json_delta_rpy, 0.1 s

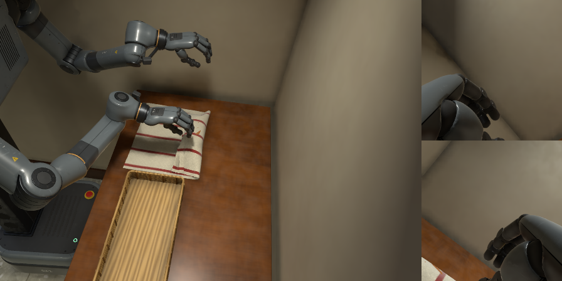R 621 17 121, 59 -3 -81, 81 -5 59, 24, tips 17 26 124, 25 67 124, 6 67 125, -14 67 121. L 662 202 263, 63 10 -77, -77 -5 -63, 24, tips 17 -26 123, 25 -67 124, 6 -67 125, -14 -67 121. Base. Camera 673 -698 943, 4 64 -77, 100 4 8

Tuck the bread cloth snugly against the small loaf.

{"right": {"position": {"x": 7.5, "y": 6.4, "z": 2.4}, "rotation": {"roll": 0.2, "pitch": 1.1, "yaw": -0.2}}, "left": {"position": {"x": 11.3, "y": 3.9, "z": 15.4}, "rotation": {"roll": 0.0, "pitch": 1.0, "yaw": 1.1}, "grip": 0.26}}
